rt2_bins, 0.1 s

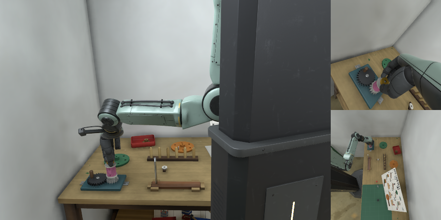R 377 337 870, 1 0 -100, 100 3 1, 18, tips 19 38 148, 32 74 150, 7 75 149, -14 52 67. Base. Camera -502 328 1321, 93 -24 -29, -26 -96 -5

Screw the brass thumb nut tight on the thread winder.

0 129 128 128 128 130 99 249 128 126 128 128 128 128 128 129 128 128 128 128 128 128 128
